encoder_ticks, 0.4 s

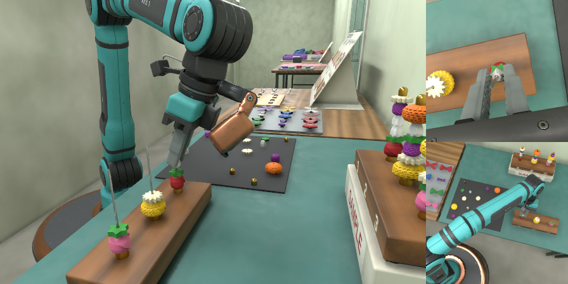R joints 48 10 95 -14 92 -38, 438 -503 108, -37 6 -93, 16 99 0, 16. Camera 583 -982 301, -15 93 -32, 99 15 -4
2599,2161,3131,1894,3095,1619,16

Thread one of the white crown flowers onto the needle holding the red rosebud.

2599,2162,3138,1894,3087,1621,29
